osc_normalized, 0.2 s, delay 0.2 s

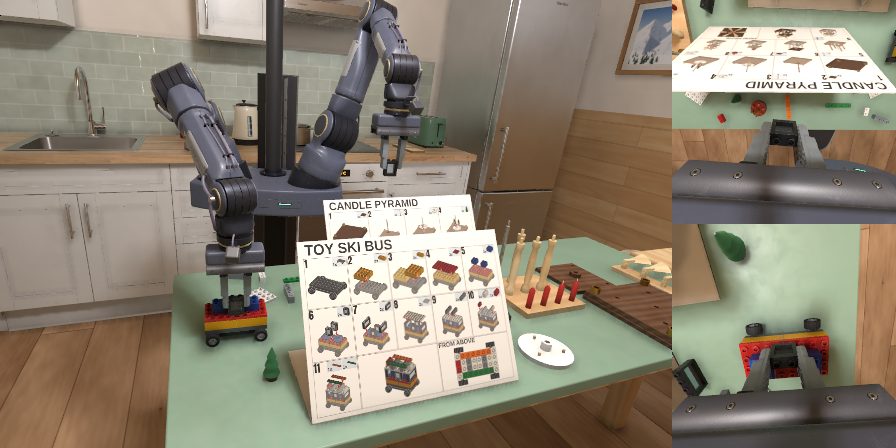R 581 -1 854, -1 -1 -100, 24 -97 1, 31. L 309 338 1104, 0 0 -100, 23 -97 0, 31. Base. Camera 1308 158 1298, -94 5 -34, 3 100 6

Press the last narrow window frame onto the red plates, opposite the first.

[0.000, 0.000, 0.006, 0.000, 0.002, 0.014, 0.98, 0.000, 0.000, 0.000, 0.000, 0.000, 0.000, 0.99, 0.000, 0.000, 0.000]
